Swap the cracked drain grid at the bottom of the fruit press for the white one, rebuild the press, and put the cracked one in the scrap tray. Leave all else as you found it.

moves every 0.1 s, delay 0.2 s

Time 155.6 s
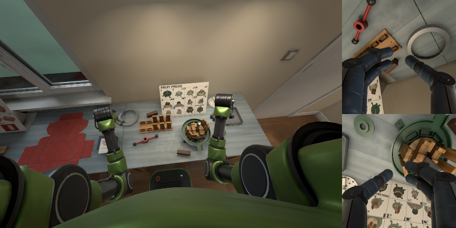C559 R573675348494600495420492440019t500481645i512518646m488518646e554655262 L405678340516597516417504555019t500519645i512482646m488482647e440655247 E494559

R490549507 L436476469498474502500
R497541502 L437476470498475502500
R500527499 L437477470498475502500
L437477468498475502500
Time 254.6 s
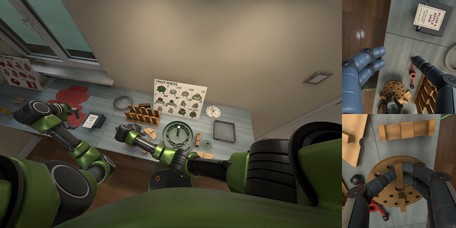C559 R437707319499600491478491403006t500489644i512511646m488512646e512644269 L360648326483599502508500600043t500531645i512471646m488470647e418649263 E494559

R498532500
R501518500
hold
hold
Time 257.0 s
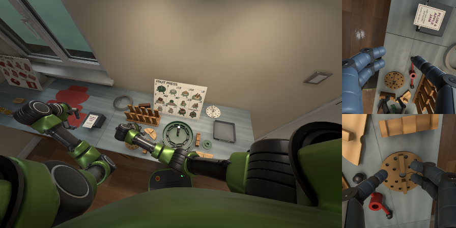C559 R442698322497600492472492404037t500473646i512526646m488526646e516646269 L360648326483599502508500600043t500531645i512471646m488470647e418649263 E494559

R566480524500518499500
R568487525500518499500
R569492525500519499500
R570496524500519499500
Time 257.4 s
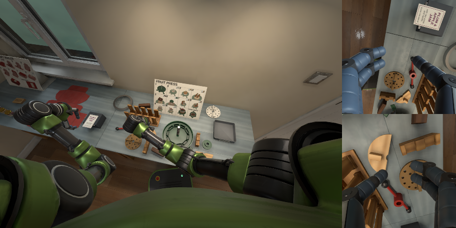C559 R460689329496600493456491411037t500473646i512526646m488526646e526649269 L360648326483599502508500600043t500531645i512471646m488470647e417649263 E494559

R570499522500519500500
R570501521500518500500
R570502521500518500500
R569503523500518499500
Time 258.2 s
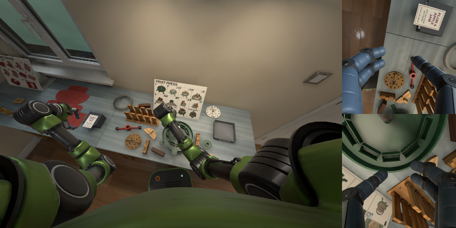C559 R502689344493600494424491435037t500473646i512526646m488526646e542653267 L360648326483599502508500600043t500531645i512471646m488470647e417649263 E494559

R570503523501518499500
R570503524501518500500
R570503525500519500500
R571503526500519500500
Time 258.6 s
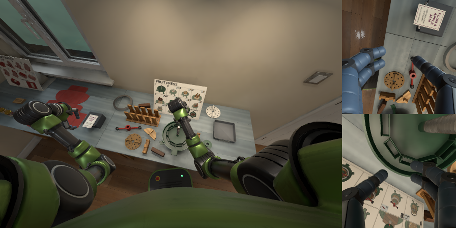C559 R524690351492600496413491451037t500473646i512526646m488526646e546654268 L360648326483599502508500600043t500531645i512471646m488470647e417649263 E494559

R571503526500519499500
R570503525501518499500
R570503525501518499500
R569503525501518499500
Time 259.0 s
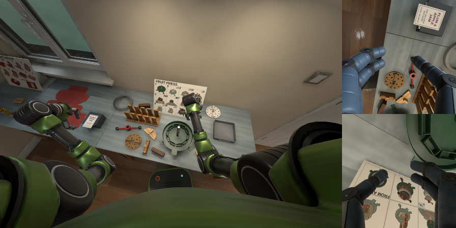C559 R545691359491600497405491470037t500473646i512526646m488526646e550653274 L360648326483599502508500600043t500531645i512471646m488470647e417649263 E494559

R569504527500519499500
R569506526500519499500
R569509526500519499500
R568514524501518499500
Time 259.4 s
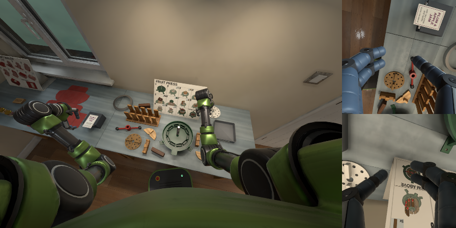C559 R567693368491600499401491489037t500473646i512526646m488526646e555650283 L360648326483599502508500600043t500531645i512471646m488470647e417649263 E494559

R565521522501517500500
R556534518501515500500
R546544515500512500500
R530547509500508499500
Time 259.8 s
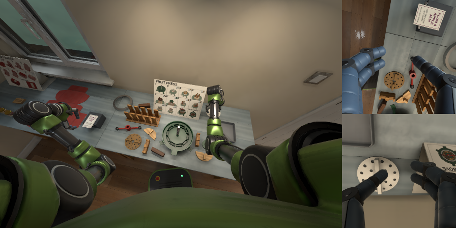C559 R587698375491600501401491509037t500473646i512526646m488526646e562645292 L360648326483599502508500600043t500531645i512471646m488470647e417649263 E494559

R517543505
R506529501
R502516499
hold
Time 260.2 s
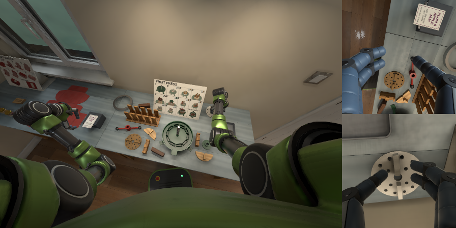C559 R597712379491600501402491517037t500473646i512526646m488526646e565641298 L360648326483598502508500600043t500531645i512471646m488470647e417649262 E494559

R500501499501500500500
R500500499
hold
R500500499t500504500i500496500m500496500
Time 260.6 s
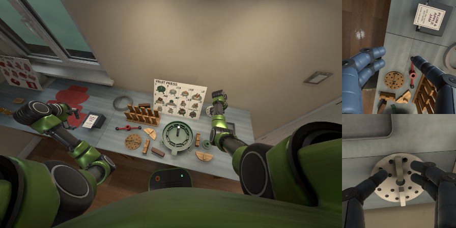C559 R597714379492600502402492517037t500473646i512526646m488526646e565641298 L360648326483598502508500600043t500531645i512471646m488470647e417649263 E494559

R500505499t500505500m500495500
R500511499t500505500i500496500
R500514499t500505500i500496500m500495500
R500513499t500505500i500496500m500495500
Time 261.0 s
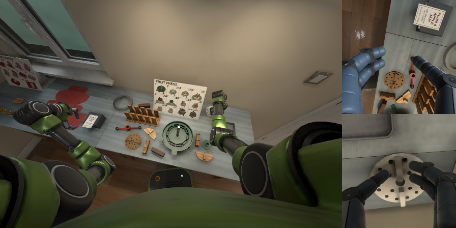C559 R597716379492600502402491517029t500477646i512523646m488522646e565641298 L360648326483598502508500600043t500531645i512471646m488470647e417649263 E494559

R500509499t500505500i500496500
Rt500505500i500496500m500495500
Rt500505500i500496500m500495500
Rt500505500i500496500
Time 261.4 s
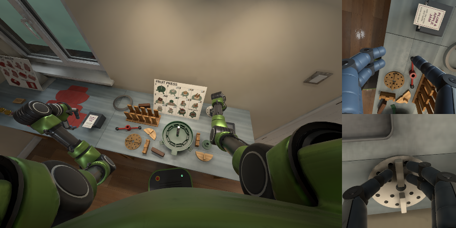C559 R597719379492600502402491517019t500483646i512519646m488517646e565641299 L360648326483598502508500600043t500531645i512471646m488470647e417649262 E494559

Rt500505500i500496500m500495500
Rt500505500i500496500m500495500
Rt500501500i500496500m500500499
Ri500495500m500500499
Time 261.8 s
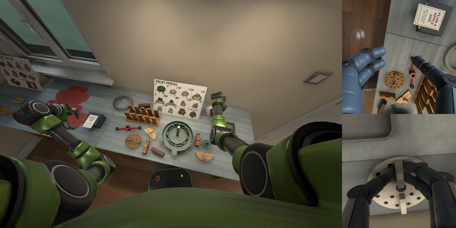C559 R597719379492600502402491517010t500488646i512514647m488514647e565641299 L360648326483598502508500600043t500531645i512471646m488470647e417649263 E494559

Rt500507497i500497499m500494498
R500499499t500516493i500490496m500487496
R500498499t500525487i500484492m500480492
R500494498t500525486i500482491m500480491
R499482496500499500500i500482491m500480491
R496470493500497500500
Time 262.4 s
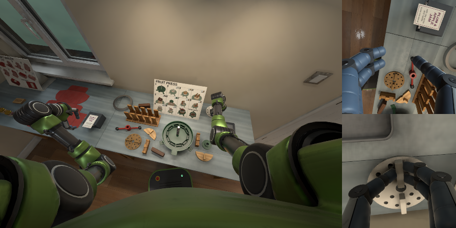C559 R597719379492600502402491517006t500490645i512513646m488513646e565641299 L360648326483598502508500600043t500531645i512471646m488470647e417649262 E494559

R489458483500491500500m500479491
R481451471500484500500
R474452460500479500500
R470455454500476500500
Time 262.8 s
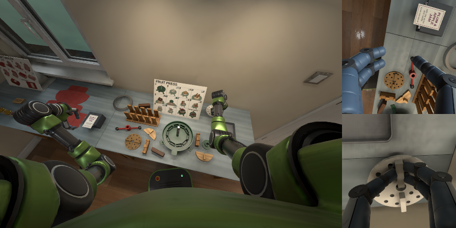C559 R594709375492600501401491510006t500490645i512513646m488513647e563645291 L360648326483598502508500600043t500531645i512471646m488470647e417649262 E494559

R468459451500474500500
R467461451500473501500
R465463452500473501500
R463463454500473500500
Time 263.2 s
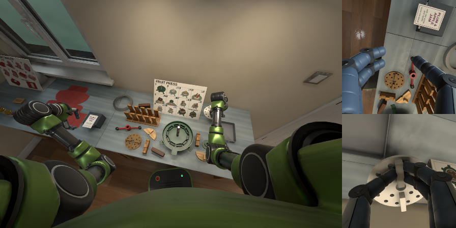C559 R585695361492600499402492484006t500490645i512513646m488513647e558652274 L360648326483599502508500600043t500531645i512471646m488470647e417649263 E494559

R460463456499473500500
R459462458499474500500
R458461461499474501500
R457461464500473501500
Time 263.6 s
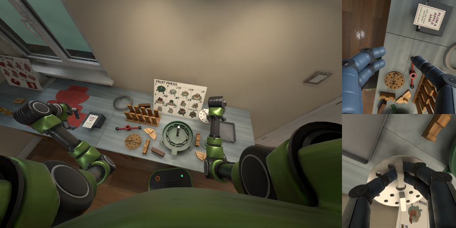C559 R573684347493600497410492457006t500490645i512513646m488513647e554655260 L360648326483598502508500600043t500531645i512471646m488470647e417649263 E494559

R455461468500473501500
R453462471500473501500
R451462474499473500500
R449463477499473501500
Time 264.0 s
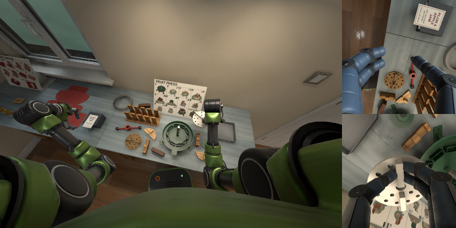C559 R559672337494600495426492433006t500490645i512513646m488513647e553656252 L360648326483598502508500600043t500531645i512471646m488470647e417649263 E494559

R447464480499473501500
R446465482500473501500
R446468483500473501500
R446474484500474501500
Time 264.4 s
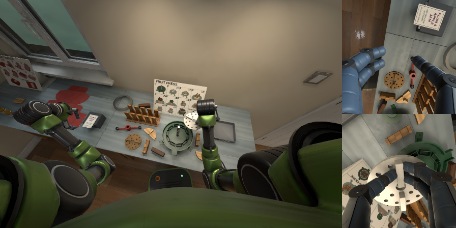C559 R543661331496600493448492415006t500490645i512513646m488513647e553656253 L360648326483598502508500600043t500531645i512471646m488470647e417649263 E494559

R451488486500477501500
R458504488499480501500
R472520492499487501500t500523488m500479490
R484528495
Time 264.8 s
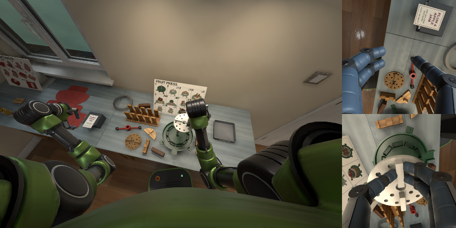C559 R528655326498600492472492404006t500490645i512513646m488513647e551656255 L360648326483599502508500600043t500531645i512471646m488470647e417649263 E494559

R494524498500497501500
hold
hold
hold
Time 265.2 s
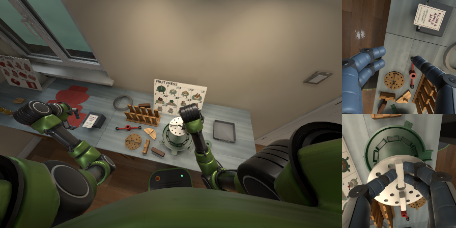C559 R523663326499600491478491403006t500490645i512513646m488513647e553656251 L360648326483599502508500600043t500531645i512471646m488470647e417649263 E494559

hold
hold
R501500499500500503500
R503502500500500507500
R503504501500500509500
